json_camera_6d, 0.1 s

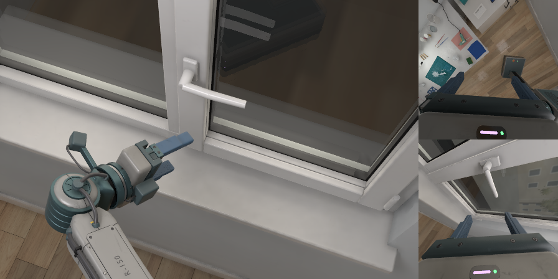R -58 25 1000, 68 -33 66, 41 -57 -71, 75. L -1198 534 643, -3 40 92, 90 -39 20, 110. Camera 2442, 3 -40 -92
{"right": {"position": [-0.058, 0.025, 1.000], "rotation": [-0.611, -0.750, 0.254, 0.412, -0.574, -0.707], "gripper": 0.075}, "left": {"position": [-1.198, 0.534, 0.643], "rotation": [-0.438, -0.830, 0.346, 0.899, -0.392, 0.197], "gripper": 0.110}}

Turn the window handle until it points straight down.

{"right": {"position": [-0.047, 0.010, 1.024], "rotation": [-0.638, -0.725, 0.260, 0.251, -0.515, -0.820], "gripper": 0.075}, "left": {"position": [-1.197, 0.534, 0.643], "rotation": [-0.438, -0.830, 0.345, 0.898, -0.392, 0.198], "gripper": 0.110}}
